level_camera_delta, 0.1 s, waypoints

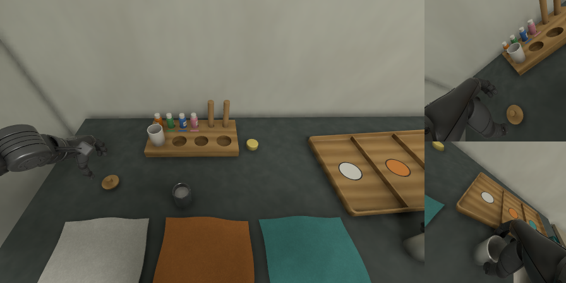R 556 521 136, 0 100 0, 14 0 99, 53, tips 15 11 124, 24 77 126, 6 79 125, -10 40 66, -21 39 60. L -353 477 345, 0 100 0, 1 0 -100, 68, tips 15 -6 124, 24 -88 125, 6 -88 125, -10 -40 66, -21 -39 59. Base. Head 3 46. Camera 595, 0 74 67, 100 0 0

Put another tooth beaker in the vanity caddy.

R500484500500500500483t501517498i499494499m500493499r500500498l500500498 L500500499500501499501t500500500i501500500m500500500r500500500l500500500 B500500500 E498500
